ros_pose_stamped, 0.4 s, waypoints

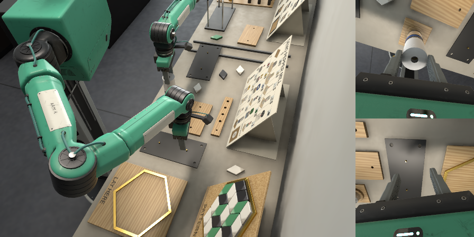R 499 -255 130, 0 0 -100, 0 -100 0, 60. L 393 18 176, 0 -1 -100, -3 -100 1, 51. Base. Camera 661 -842 975, -18 62 -77, 98 17 -10
right_pose: {position: {x: 0.4986, y: -0.2547, z: 0.1297}, orientation: {x: -1.000, y: -0.002, z: 0.001, w: 0.001}}
right_gripper: {position: 0.0599}
left_pose: {position: {x: 0.3930, y: 0.0185, z: 0.1764}, orientation: {x: 1.000, y: -0.016, z: -0.001, w: 0.003}}
left_gripper: {position: 0.0505}
base: {forward: 0.0000, left: 0.0000, turn_left: 0.000}

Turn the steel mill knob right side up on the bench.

right_pose: {position: {x: 0.4990, y: -0.2542, z: 0.1296}, orientation: {x: -1.000, y: 0.003, z: -0.001, w: 0.000}}
left_pose: {position: {x: 0.3928, y: 0.0186, z: 0.1761}, orientation: {x: 1.000, y: -0.015, z: 0.002, w: 0.002}}
left_gripper: {position: 0.0606}
base: {forward: 0.0002, left: 0.0000, turn_left: 0.001}
